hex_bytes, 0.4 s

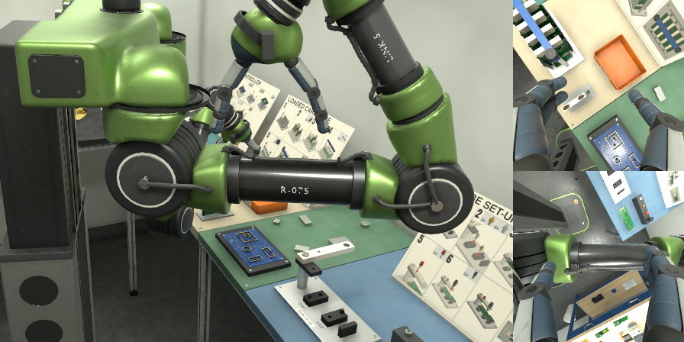R 31 229 697, 9 99 10, 100 -9 0, 126, tips 0 -73 146, 12 74 147, -12 74 147. L -18 621 1512, 8 90 43, 98 1 -20, 89, tips 0 53 146, 12 -53 146, -12 -53 146. Base. Camera 1661, 2 40 92, 100 -6 0

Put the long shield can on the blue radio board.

7F77FF8008018098010008008008008008008008008008007FC8007FA8008008004B08008008008008008008008008007CB3FE6C6
